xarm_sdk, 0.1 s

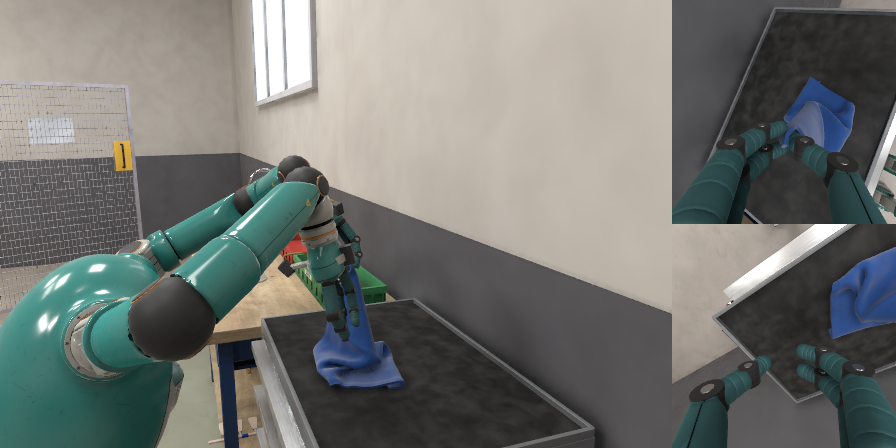R 436 -341 1150, 24 -7 -97, 46 89 5, 27, tips 0 -23 145, 12 22 146, -12 22 146. L 528 -91 1179, 44 -29 -85, -88 -34 -34, 0, tips 0 8 145, 12 -5 147, -12 -1 147. Camera 203 -1064 1469, 28 94 -19, 96 -29 -2
right.set_servo_cartesian([435.6, -341.2, 1149.7, 177.0, 14.4, 152.0])
right.set_gripper_position(185)
right.move_thumb(0.0, -23.0, 145.4)
right.move_index(11.5, 21.6, 146.4)
right.move_middle(-11.5, 21.6, 146.4)
left.set_servo_cartesian([527.9, -91.2, 1179.5, -158.5, -23.9, -78.1])
left.set_gripper_position(0)
left.move_thumb(0.0, 7.7, 145.5)
left.move_index(11.5, -4.7, 146.7)
left.move_middle(-11.5, -1.3, 146.5)

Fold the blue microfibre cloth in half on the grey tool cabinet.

right.set_servo_cartesian([435.1, -340.4, 1149.2, 177.1, 13.9, 151.9])
right.set_gripper_position(187)
right.move_thumb(0.0, -22.7, 145.5)
right.move_index(11.5, 21.9, 146.5)
right.move_middle(-11.5, 21.9, 146.5)
left.set_servo_cartesian([528.0, -90.5, 1177.7, -158.4, -23.6, -78.1])
left.move_thumb(0.0, -16.3, 132.3)
left.move_index(11.5, 14.4, 137.2)
left.move_middle(-11.5, 17.3, 136.2)
